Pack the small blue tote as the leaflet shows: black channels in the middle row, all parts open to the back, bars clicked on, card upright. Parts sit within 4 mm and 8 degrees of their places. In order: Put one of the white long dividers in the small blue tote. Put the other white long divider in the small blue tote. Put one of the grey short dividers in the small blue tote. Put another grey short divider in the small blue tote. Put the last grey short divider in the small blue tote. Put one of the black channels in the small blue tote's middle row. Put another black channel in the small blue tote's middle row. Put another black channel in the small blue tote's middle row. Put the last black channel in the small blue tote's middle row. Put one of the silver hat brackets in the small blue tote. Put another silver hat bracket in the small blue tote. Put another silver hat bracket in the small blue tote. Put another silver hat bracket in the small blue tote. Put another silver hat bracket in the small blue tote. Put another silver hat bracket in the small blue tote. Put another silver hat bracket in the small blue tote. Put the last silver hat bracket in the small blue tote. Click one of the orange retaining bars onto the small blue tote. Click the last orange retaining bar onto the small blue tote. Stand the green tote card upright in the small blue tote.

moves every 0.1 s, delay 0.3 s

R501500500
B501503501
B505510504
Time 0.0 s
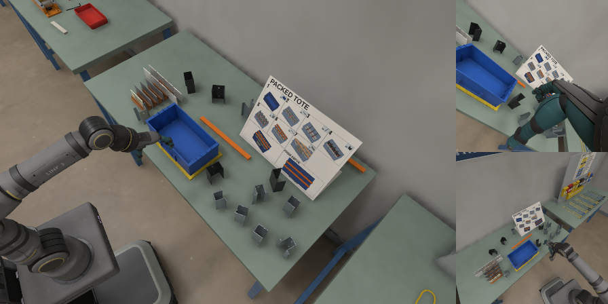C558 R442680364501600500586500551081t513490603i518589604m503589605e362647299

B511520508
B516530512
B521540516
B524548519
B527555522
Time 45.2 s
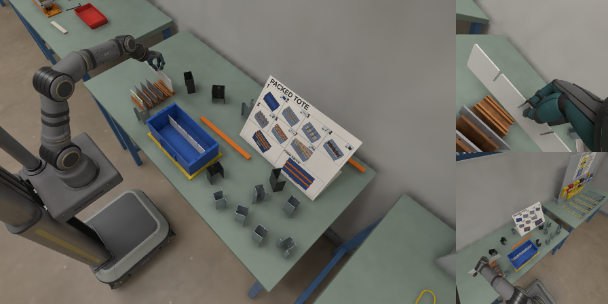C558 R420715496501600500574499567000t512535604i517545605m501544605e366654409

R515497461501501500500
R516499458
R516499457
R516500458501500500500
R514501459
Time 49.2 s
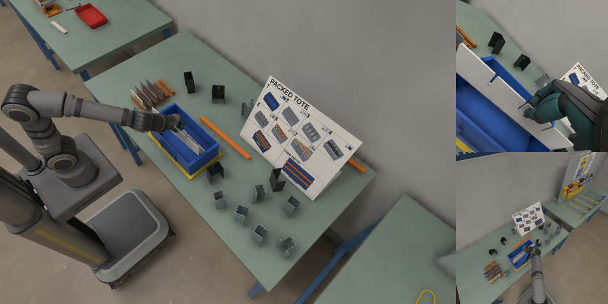C558 R449717412503600508574492567000t511535604i517544605m504545605e357647383

hold
hold
R501500500
hold
Rt504528485
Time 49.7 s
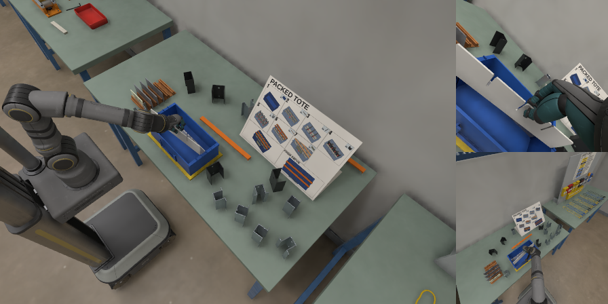C558 R449719412504600507573492568000t511535604i518544605m504545605e358647383

Rt504526486i499484492m500489494
Rt503524488i499486493m500490494
R500499501t503521490i499487494m501491495
R501498500t503520491i501488495
R501497500t503518492i502489495
R501496500m500493496
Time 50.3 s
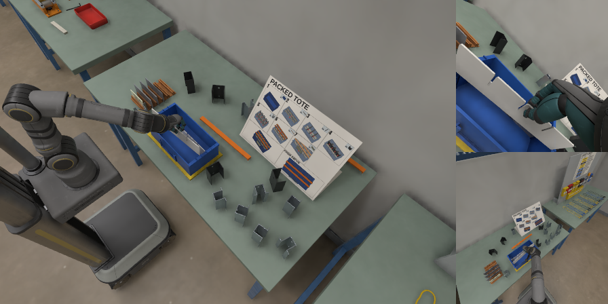C558 R449719412504600507572492569000t511535604i515544605m502545605e358647384

R500496500t501517493i498489495
Ri498490496m499493497
R500498501
hold
Rt502516493
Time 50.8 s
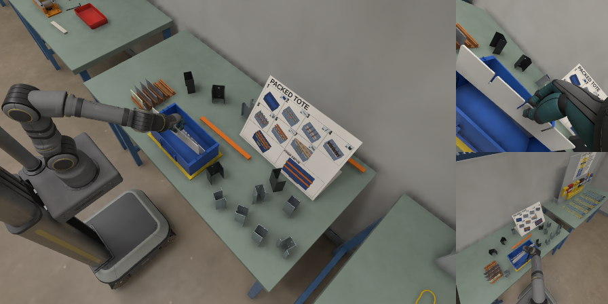C558 R449718412504600507572492569000t512535604i518544605m504545605e357647383

hold
hold
R501500500t502516494
hold
R501501500
R501501500501500500500
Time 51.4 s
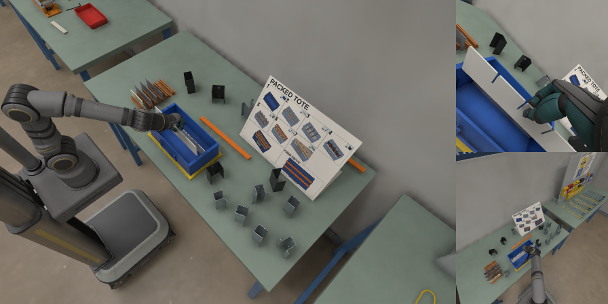C558 R449717413504600507572492568000t512535604i516545605m503545605e357647383

hold
R501501500502500500500
hold
hold
R500501500501500500500
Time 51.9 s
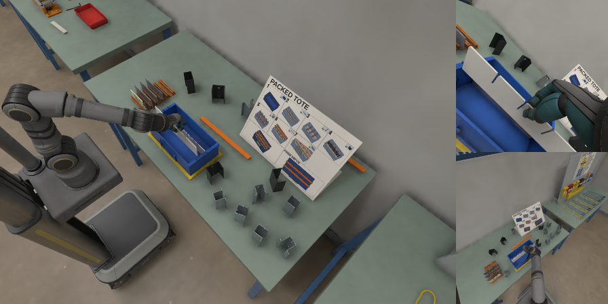C558 R449717413504600508572492568000t512534604i516545605m503545605e358647383

hold
R500501500501500500500
R500501500501499500500
hold
R500501500
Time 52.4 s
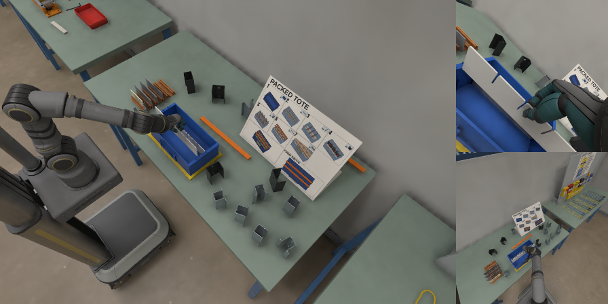C558 R449718413504599510572490568000t512534604i516545605m503545605e358647383

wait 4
R500500500500500501500
hold
R501499500
R501499500501500501500
hold
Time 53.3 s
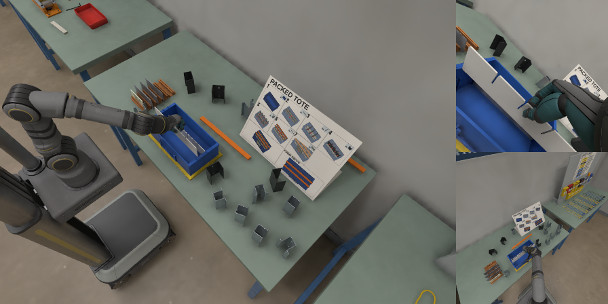C558 R449718413504599511572490569000t512534604i516545605m503545605e358647383

R501501501
hold
R500502501
R500503500
R500503500
